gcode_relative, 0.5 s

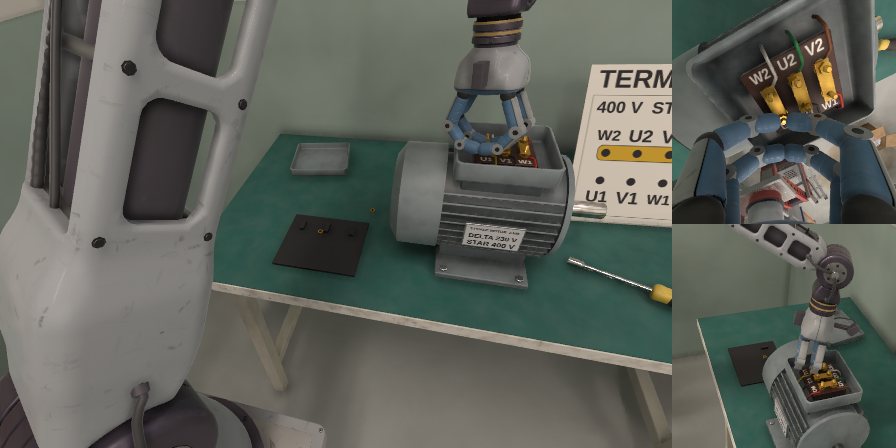R 789 -293 229, -19 -9 -98, -40 -90 16, 5, tips 19 -10 131, 18 10 131, -18 6 129, -18 -6 129. Base. Camera 275 -215 535, 70 23 -68, 25 -96 -7

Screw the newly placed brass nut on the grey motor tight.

G91 G1 X3.3 Y5.1 Z-1.1 A7.2 B-3.4 C-18.4 S0.0
